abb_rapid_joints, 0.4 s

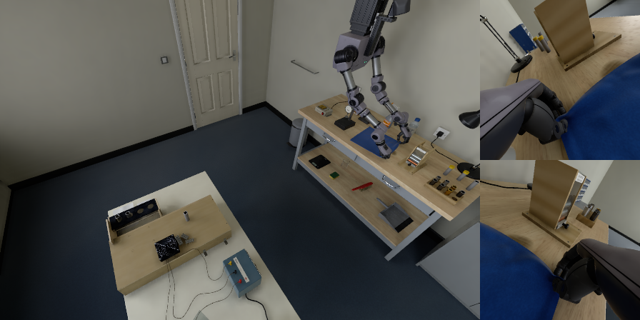R joints 27 -10 37 6 -29 -3, 577 -115 914, -5 21 -98, 100 9 -3, 5, tips 16 40 121, 22 60 124, 5 59 123, -12 41 58, -27 38 53. L joints 25 -7 40 1 -31 -2, 577 169 914, -5 -10 -99, -100 8 4, 7, tips 16 -38 121, 22 -61 124, 5 -60 123, -12 -41 58, -27 -38 53. Torso joints 747. Base. Camera 925 -1834 2192, -57 42 -71, 61 80 -1
T_ROB_R: MoveAbsJ [26.6,-9.9,37.3,5.6,-29.1,-3.0], vmax, fine, tool0;
T_ROB_R: g_MoveTo 4.7;
T_ROB_R: Set_thumb [16.2,39.7,120.9];
T_ROB_R: Set_index [21.6,59.6,123.7];
T_ROB_R: Set_middle [5.0,59.4,122.7];
T_ROB_R: Set_ring [-11.5,40.8,58.1];
T_ROB_R: Set_little [-27.3,38.4,52.8];
T_ROB_L: MoveAbsJ [25.3,-7.0,39.9,1.1,-30.8,-2.4], vmax, fine, tool0;
T_ROB_L: g_MoveTo 7.4;
T_ROB_L: Set_thumb [16.0,-38.0,121.3];
T_ROB_L: Set_index [21.7,-60.6,123.8];
T_ROB_L: Set_middle [5.0,-60.2,123.2];
T_ROB_L: Set_ring [-11.5,-40.7,58.1];
T_ROB_L: Set_little [-27.4,-38.5,52.9];
Set_torso [746.8];
Set_base [0.0,0.0,0.0];

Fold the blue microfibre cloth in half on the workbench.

T_ROB_R: MoveAbsJ [25.5,-10.0,38.6,5.5,-29.7,-3.0], vmax, fine, tool0;
T_ROB_R: g_MoveTo 0.0;
T_ROB_R: Set_thumb [16.2,43.4,120.4];
T_ROB_R: Set_index [21.5,54.9,123.0];
T_ROB_R: Set_middle [5.0,55.6,122.6];
T_ROB_R: Set_ring [-11.6,42.0,55.8];
T_ROB_R: Set_little [-27.5,39.9,50.7];
T_ROB_L: MoveAbsJ [24.4,-6.9,41.0,1.2,-31.2,-2.5], vmax, fine, tool0;
T_ROB_L: g_MoveTo 0.0;
T_ROB_L: Set_thumb [15.9,-43.6,120.4];
T_ROB_L: Set_index [21.6,-55.5,123.4];
T_ROB_L: Set_middle [5.0,-55.4,122.8];
T_ROB_L: Set_ring [-11.6,-41.9,55.7];
T_ROB_L: Set_little [-27.3,-39.1,51.5];
Set_base [0.0,0.1,0.0];
